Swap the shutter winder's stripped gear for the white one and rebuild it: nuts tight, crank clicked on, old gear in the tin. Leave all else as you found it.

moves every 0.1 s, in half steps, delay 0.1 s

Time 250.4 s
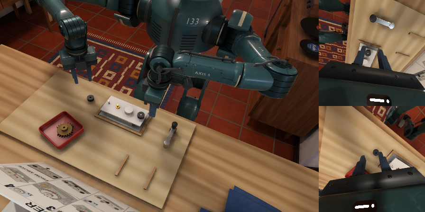C551 R448662407500600500592500539037e406610469 L513658374500600501476501403036e588602363

R508508491500494500500 L516498491500462500500
R508508490500494500500 L516498491500462498500
R510506490500494500500 L516500491500462498500e513488505
R510506492500494500500 L516500491500462500500
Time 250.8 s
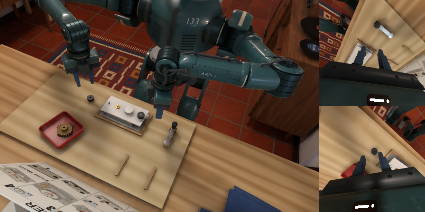C551 R449664405500600500590500543037e407610467 L517658373500600501504501400036e592601364

R508508491500494500500 L516498491500464500500
R508510493 L516498491500464500500
R507510495500496500500 L516500491500462500500
R507512495 L516500493500462500500
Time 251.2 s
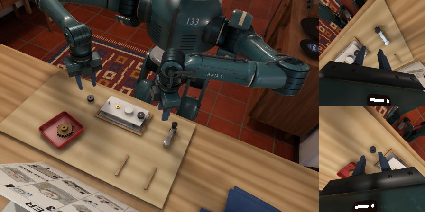C551 R451666404500600501589500546037e407610464 L520658371500600501532501405036e596600365

R505514495498496500500 L516498493500462500500
R503514497 L516498491500462500500
R502514498 L516498491500462500500
R502514500 L516500493500462500500e515490505
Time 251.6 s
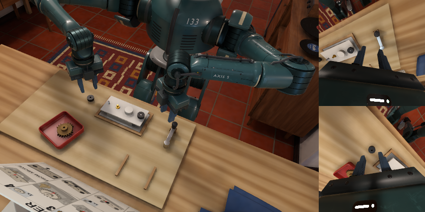C551 R452669403500600500587500549037e408612463 L523658369499600501557501418036e599600365

R500514500 L518500494500462500500
R500514500 L516500493500462500500
R500514500 L516500491500464500500
R500514500 L517498489500464500500
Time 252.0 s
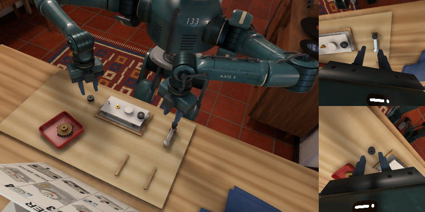C551 R452672403500600500587500549037e407613463 L527658367499600500578501437036e603599366

R500514500 L516498491500464500500
R500510500 L514498493500470500500
R500506500 L509500496500478500500
R500504500 L505500497500488498500
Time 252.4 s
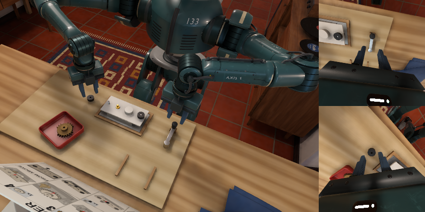C551 R452674403500600500587500549037e407614463 L530657365499600500590501457036e606599367

hold
L500500500500500500500
hold
hold
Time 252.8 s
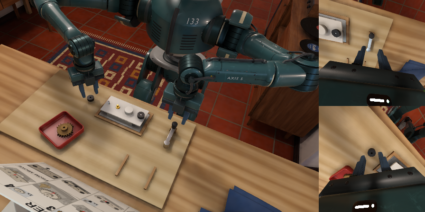C551 R452675403500600500587500549037e407614463 L531657365499600500592501460036e606599367

R500504500500506500500
R498512500500512500500
R500520500500518500500e500502498
R500524500500526500500e500500498
